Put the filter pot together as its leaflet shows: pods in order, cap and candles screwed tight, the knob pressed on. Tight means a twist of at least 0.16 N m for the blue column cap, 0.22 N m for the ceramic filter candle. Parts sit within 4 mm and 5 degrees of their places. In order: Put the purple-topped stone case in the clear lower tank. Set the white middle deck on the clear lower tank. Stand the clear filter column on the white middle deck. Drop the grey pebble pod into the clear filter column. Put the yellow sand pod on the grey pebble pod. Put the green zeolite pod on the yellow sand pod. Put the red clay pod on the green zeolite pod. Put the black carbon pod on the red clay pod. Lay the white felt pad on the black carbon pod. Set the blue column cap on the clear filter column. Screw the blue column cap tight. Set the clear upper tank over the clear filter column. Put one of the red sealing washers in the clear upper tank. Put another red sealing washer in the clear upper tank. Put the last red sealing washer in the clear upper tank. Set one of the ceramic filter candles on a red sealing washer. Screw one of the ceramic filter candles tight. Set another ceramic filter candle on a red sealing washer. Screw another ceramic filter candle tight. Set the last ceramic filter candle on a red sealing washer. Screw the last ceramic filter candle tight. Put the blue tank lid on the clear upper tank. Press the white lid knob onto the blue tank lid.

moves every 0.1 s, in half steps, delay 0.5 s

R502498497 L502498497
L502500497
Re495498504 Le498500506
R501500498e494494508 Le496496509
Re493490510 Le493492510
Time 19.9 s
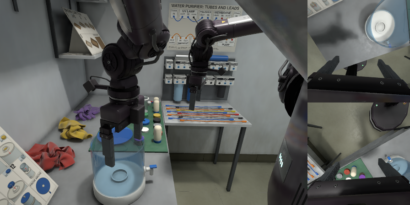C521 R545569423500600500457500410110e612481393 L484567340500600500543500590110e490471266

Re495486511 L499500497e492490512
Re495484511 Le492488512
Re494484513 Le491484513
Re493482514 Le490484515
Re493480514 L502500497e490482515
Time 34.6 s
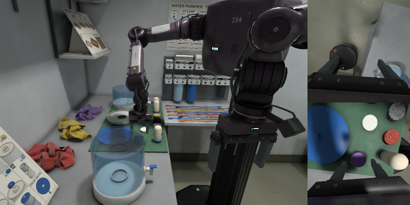C521 R484622450496598517598500522068e480504494 L551570330500600501401500483110e617474311

hold
R501500503 L502498504
R498500503
hold
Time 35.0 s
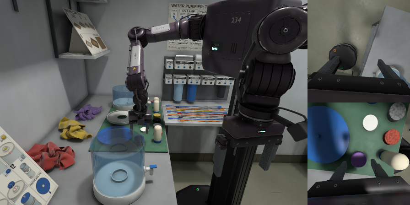C521 R484622450496598517598500522068e480504494 L551570329500600501402500481110e618475311

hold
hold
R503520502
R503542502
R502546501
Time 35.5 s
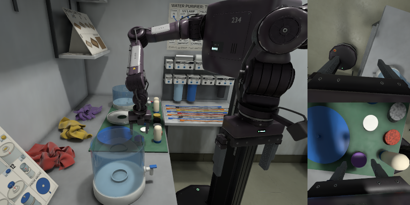C521 R484622450496598517598500522068e480504494 L551570329500600501402500481110e618475311

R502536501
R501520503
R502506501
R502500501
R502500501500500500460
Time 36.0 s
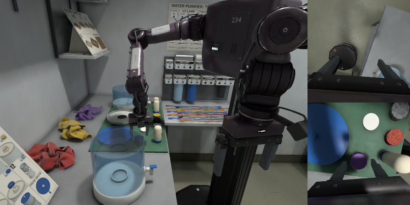C521 R484628450496598517598500522068e481509491 L551570329500600501402500481110e618475311

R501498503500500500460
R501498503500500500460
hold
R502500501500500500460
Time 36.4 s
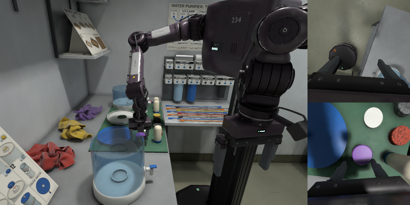C521 R484632450496598517598500522068e481510490 L551570329500600501402500481110e618475311

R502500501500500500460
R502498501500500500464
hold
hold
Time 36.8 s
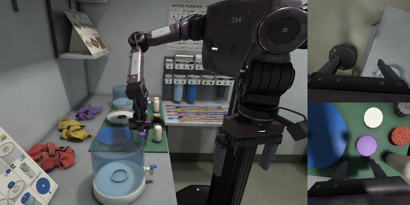C521 R484632450496598517598500522050e481510491 L551570329500600501402500481110e618475311

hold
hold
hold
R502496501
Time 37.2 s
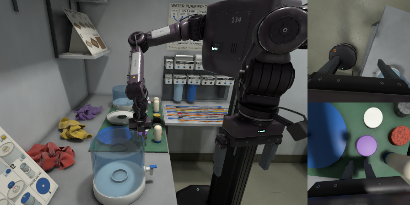C521 R484632450497598517598500522016e481510490 L551570329500600501402500481110e618475311

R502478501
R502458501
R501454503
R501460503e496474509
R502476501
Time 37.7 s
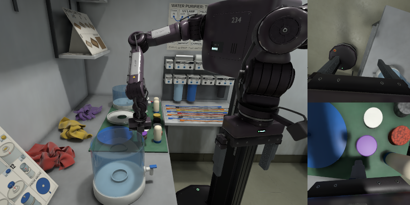C521 R484632450497598517598500522000e481510490 L551570329500600501402500481110e618475311

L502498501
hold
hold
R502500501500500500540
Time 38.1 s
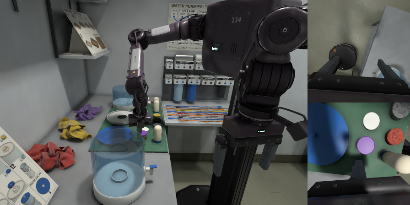C521 R484624450496598517598500522000e480505494 L551570329500600501402500481110e618474311

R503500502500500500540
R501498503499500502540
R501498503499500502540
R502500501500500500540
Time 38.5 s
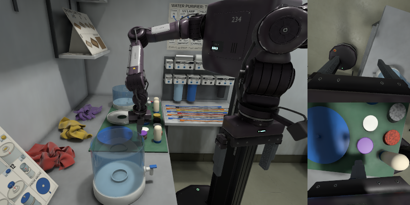C521 R484622450497598517598499522000e480504494 L551570329500600501402500481110e618474311

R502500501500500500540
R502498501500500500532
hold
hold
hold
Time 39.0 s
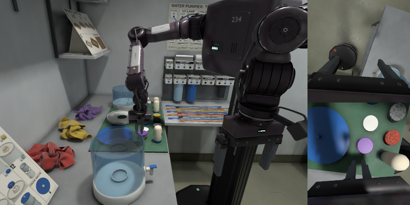C521 R484622450496598517598500522029e480504494 L551570329500600501402500481110e618474311

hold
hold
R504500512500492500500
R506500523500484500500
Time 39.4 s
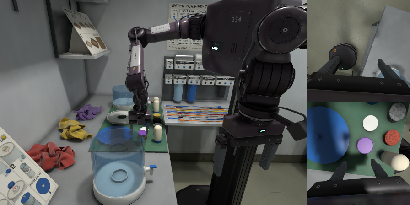C521 R484622450496598517598500522068e480504494 L551570329500600501402500481110e618474311

R509498533498476499500e506498531
R511498537498470499500e510502543
R512500539500468500500e511502541
R510500538500470500500e512500539
R509500530500476500500e512504535
R506500519499484502500e510504524
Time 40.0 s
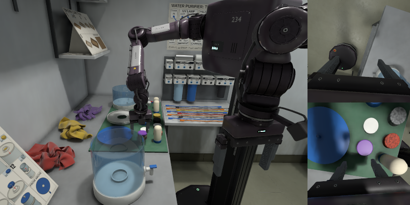C521 R485622453495598517595500530068e481504498 L551570329500600501402500481110e618474311

R503498509e505502511
R502498504500498500500e502502501
hold
R502500501
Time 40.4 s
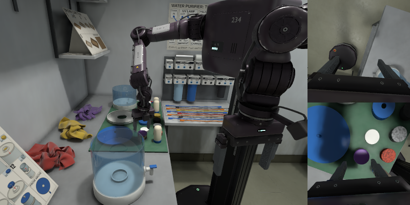C521 R487622461492599515586499551068e484504507 L551570329500600501402500481110e618475311

R503504502
R502522501
R502540501
R502546501
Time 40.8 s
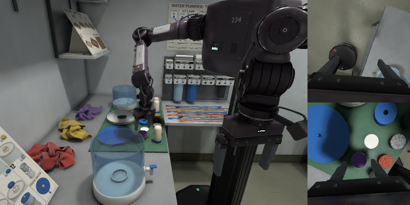C521 R487622463491599514583500556068e484504509 L551570329500600501402500481110e618474311

R500538500
R500520500
R502506501
hold
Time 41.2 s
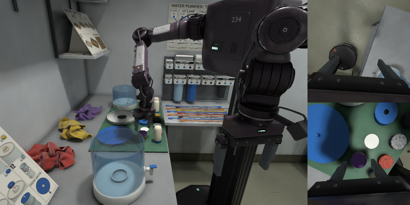C521 R487625463491599514583500555068e484507507 L551570329500600501402500481110e618474311

R502498501500500500460
R502498501500500500460
R500498500500500500460
hold
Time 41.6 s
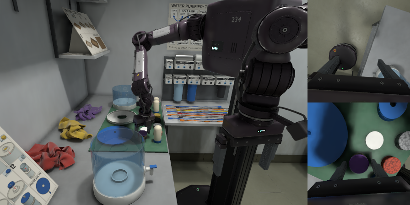C521 R487632463491598515583500555068e484510505 L551570329500600501402500481110e618474311

hold
R502500501500500500460
R502500501500500500490
R502500501500500500490
R502496501500500500490
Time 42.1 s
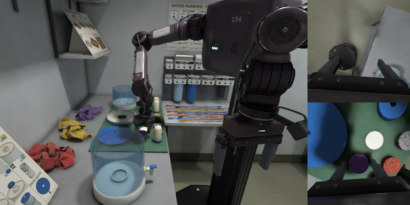C521 R487632463491598515583500555068e484510505 L551570329500600501402500481110e618474311

R502478501
R502456501
R502452501
R501460503
R501476503e496484502
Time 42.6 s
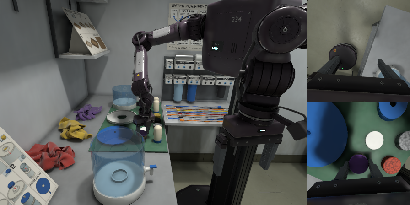C521 R487632463491598515583499555052e484510505 L551570329500600501402500481110e618474311

hold
hold
hold
hold
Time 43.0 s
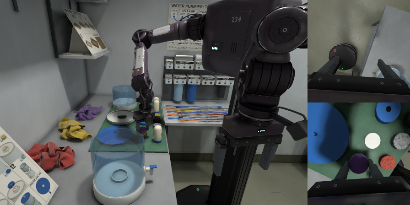C521 R488624463491599515583500555052e485506509 L551570329500600501402500481110e618474311

hold
R503474499
R501446496
R497424483
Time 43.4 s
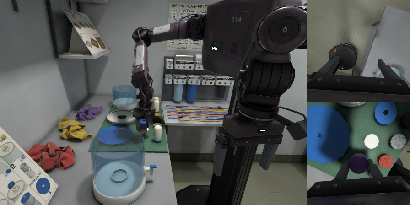C521 R487622463491598515583499555052e484504509 L551570329500600501402500481110e618475311

R495412468500498500500
R490412447500494500500
R487420431500490500500e477462445
R486428418502486501500e471454422
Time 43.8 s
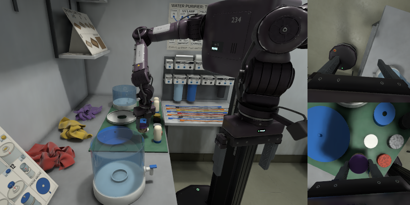C521 R487617462491599514583500555052e485502511 L551570329500600501402500481110e618475311

R485436412502482501500e477444409 Le496502499
R483444408500480500500e484444409
R482450406500478500500e493448408
R483458401500476500500e499458405
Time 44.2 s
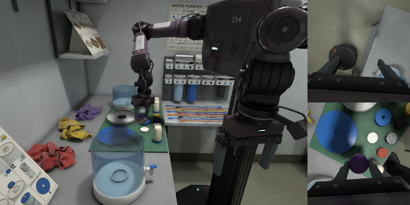C521 R485598451490599513581500559052e482495506 L551570329500600501402500481110e618474311

R481464400499476502500e505472411
R480472397497476501500e514472405
R480478397498478499500e521468405
R479482396499478502500e525484406
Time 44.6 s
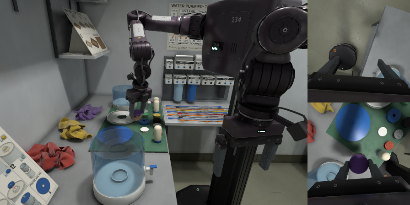C521 R481586431488598513571499571052e478483486 L551570329500600501402500481110e618475311

R480488397499480502500e529502408
R483496404498484499500
R484502414497488501500
R488510439
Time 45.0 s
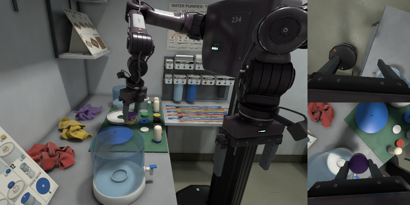C521 R476580408486599510557499582052e481476465 L551570329500600501402500481110e618475311

R493514464499498502500
R499510487
hold
hold
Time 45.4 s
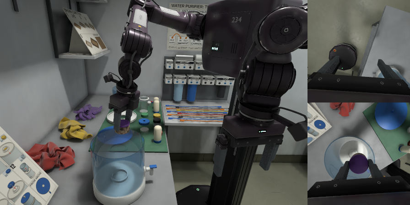C521 R472579386485599508546499589052e487477447 L551570329500600501402500481110e618475311

hold
R501498503
hold
R501510506
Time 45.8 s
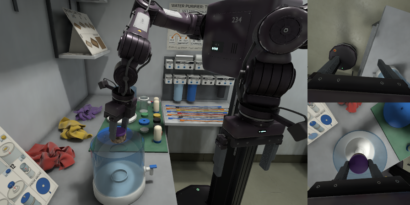C521 R471581380485599508545500589052e490480442 L551570329500600501402500481110e618475311

R500532507
R500556507
R498576506
R497588508
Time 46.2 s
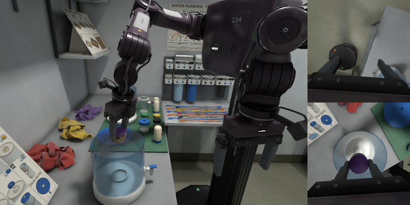C521 R471581380485599508545500589052e490480442 L551570329500600501402500481110e618475311

R501590506
R501588506
R501584503 L502498504
R502570504
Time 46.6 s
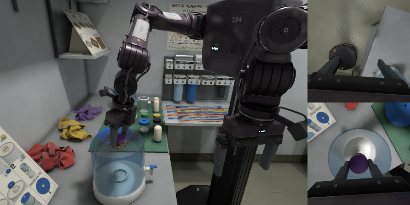C521 R471593381485599508545500589052e490488440 L551570329500600501402500481110e618475311

R502550504e522552489
R501532503e518544495
R502520504
R502514504
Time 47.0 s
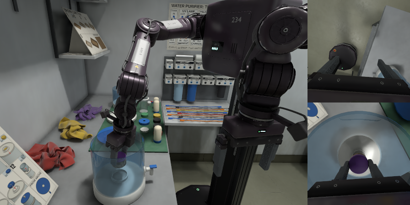C521 R470613381485599508545500589052e494502436 L551570329500600501402500481110e618475311

R499512504
R502508504
hold
R502498504
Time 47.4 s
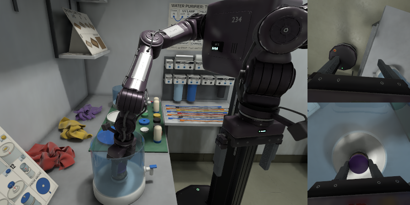C521 R470622381485599508545500589052e497510435 L551570329500600501402500481110e618475311

hold
hold
R502500504500500500514
R502500504500500500512
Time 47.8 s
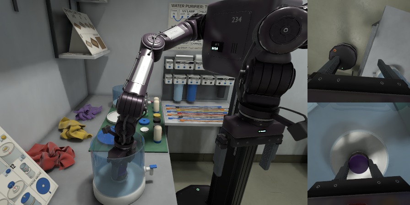C521 R470624381485598508545500589052e498512435 L551570329500600501402500481110e618475311

hold
hold
hold
hold
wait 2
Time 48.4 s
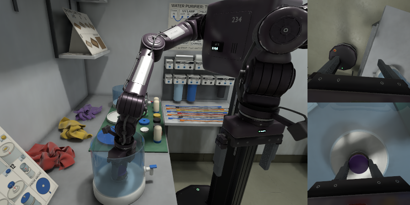C521 R470624381485598508545500589052e498512434 L551570329500600501402500481110e618475311

hold
R501496503
hold
hold
hold
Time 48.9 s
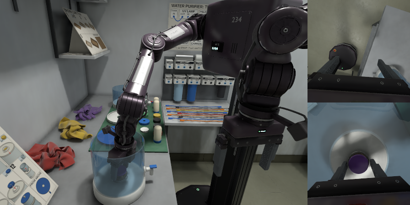C521 R471625381485598508545500589064e498512435 L551570329500600501402500481110e618475311

hold
hold
R501498506
hold
R501498506
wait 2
R502472504
R501446506
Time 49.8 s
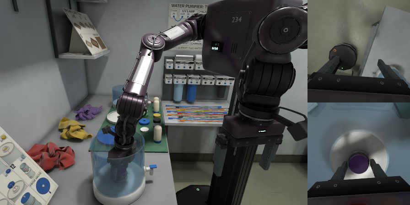C521 R470624382485598508545500589064e498512435 L551570329500600501402500481110e618475311

R499422504
R502406504
R502394504
R502396504
R501412503
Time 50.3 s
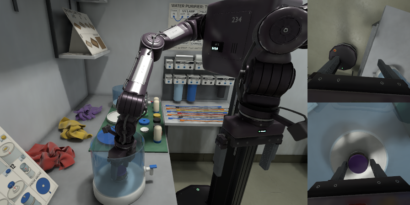C521 R470620382484598508545500589064e495508437 L551570329500600501402500481110e618475311

R502430504
R500450514
R499468526
R496482553
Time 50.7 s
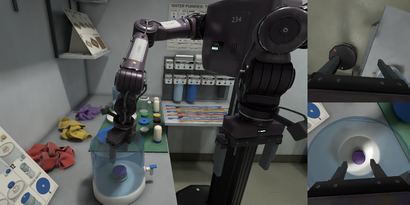C521 R470600382484598507545501589064e489494442 L551570329500600501402500481110e618475311

R493488578499500497520e473482561
R491492595
R491498605499500497500
R491502610499500497500
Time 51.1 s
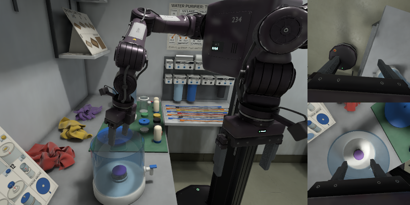C521 R470586383484598508545500589064e486487447 L551570329500600501402500481110e618475311

R491502610498500496500
R492504608498500496500e495496600
R491506610499500497500e503494599
R492508608498500496500e511498594
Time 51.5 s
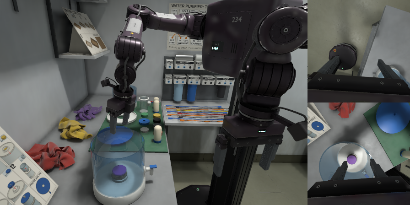C521 R468584400486599507545500589077e480483465 L551570329500600501402500481110e618475311

R492508608499500494500 Le489490502
R490510607498500496500
R492512608498500496500
R492514608499500494500e540526595
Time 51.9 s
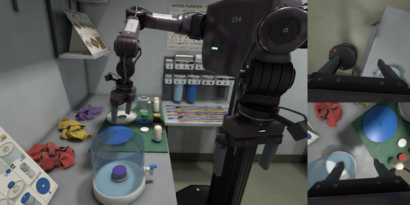C521 R466585424488599506545500589084e478482489 L551570329500600501402500481110e618475311

R490514607
R492516608499500497500
R492518604498500496500
R492520604498500496500
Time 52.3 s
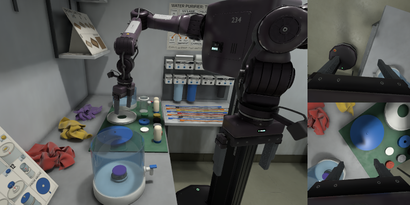C521 R464587448491599504545500589084e485483512 L551570329500600501402500481110e618474311

R491522605498500496500
R491524605
R492526604499500497500
R492528604499500497500
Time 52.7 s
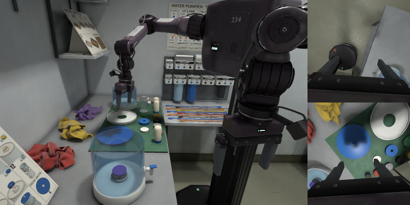C521 R462590472494600503545500589084e496488531 L551570329500600501402500481110e618474311

R492530601499500497500
R491534598499500497500
R492540596498500499500
R493550592498500499500
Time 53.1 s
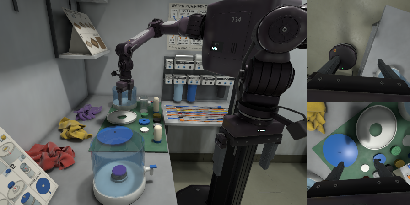C521 R460596495497600501545500589084e509492542 L551570329500600501402500481110e618474311

R493558585
R494568566
R497572547e461520471 Le496496499
R500560524
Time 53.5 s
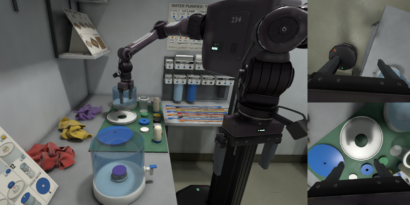C521 R458604517500600501545500589084e514493545 L551570329500600501402500481110e617474311

R506544509
R503520499
hold
hold
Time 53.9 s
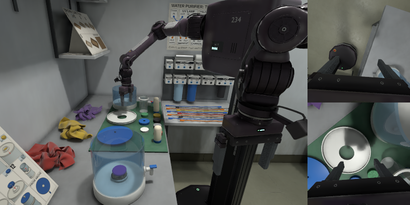C521 R456618534501600500545500590084e507495541 L551570329500600501402500481110e617473311

hold
hold
hold
R502498497
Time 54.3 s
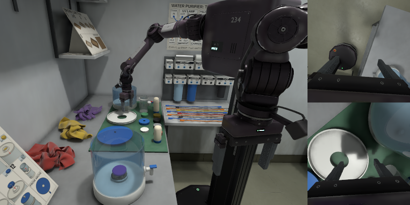C521 R456626537500600500545500589084e504498538 L551570329500600501402500481110e617473311

hold
R502498497
hold
hold
hold
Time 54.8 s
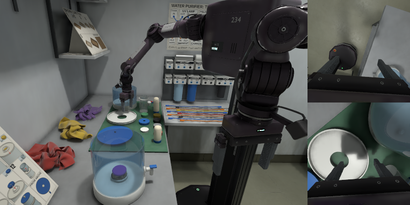C521 R456626536500600500545500589084e504498538 L551570329500600501402500481110e617473311

R503518499
R504540498
R504544498
R501534498e488530482
R503518499
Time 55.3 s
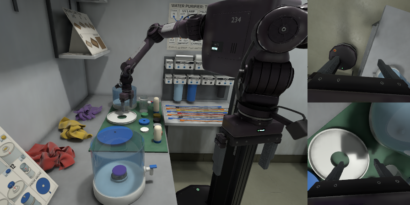C521 R456626536500600500545500589084e504498538 L551570329500600501402500481110e617473311

R504504501
hold
R503498499500500500460
R503498499500500500460
